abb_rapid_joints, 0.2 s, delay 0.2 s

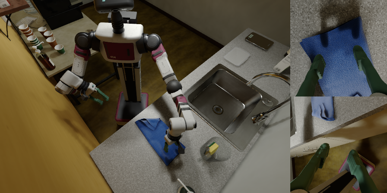R joints 37 21 114 -111 111 41, 401 -68 1076, 14 65 -75, 22 -76 -61, 38. L joints 55 36 46 -152 92 27, 611 339 976, 24 4 -97, 58 -81 11, 58. Torso joints 793. Camera 786 197 1791, -51 -3 -86, -7 100 1
T_ROB_R: MoveAbsJ [36.7,21.3,113.6,-110.7,111.1,40.9], vmax, fine, tool0;
T_ROB_R: g_MoveTo 38.1;
T_ROB_L: MoveAbsJ [55.1,36.1,46.2,-151.7,92.0,27.2], vmax, fine, tool0;
T_ROB_L: g_MoveTo 58.2;
Set_torso [792.7];

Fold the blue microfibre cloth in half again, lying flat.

T_ROB_L: MoveAbsJ [50.9,36.6,53.5,-132.8,105.1,49.0], vmax, fine, tool0;
T_ROB_L: g_MoveTo 32.7;
